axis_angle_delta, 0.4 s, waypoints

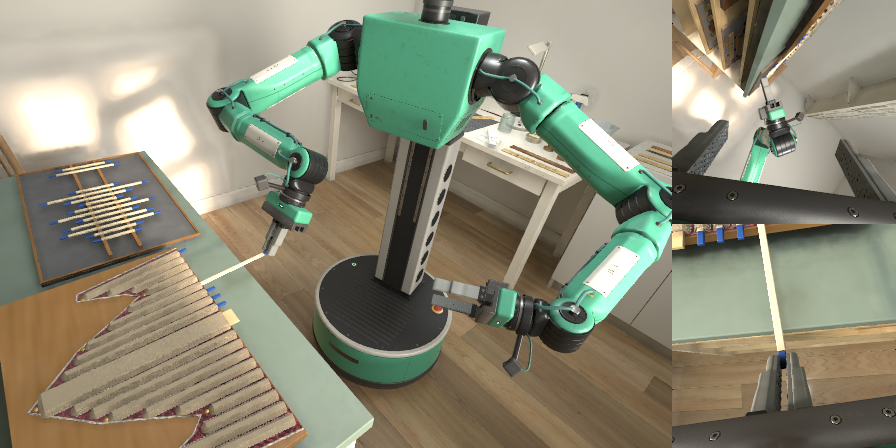R 616 -45 56, 49 -9 -87, -18 -98 0, 7. L 565 337 127, 26 -96 -8, 57 8 82, 110. Base. Camera 1116 455 628, -69 -45 -57, -59 80 8

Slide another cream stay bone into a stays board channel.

right position: 9.9 -1.8 -0.1; rotation: -0.84 -0.20 -0.50 0.5; gripper: 0.0
left position: 0.0 0.0 0.0
base: 0.0 0.0 0.0
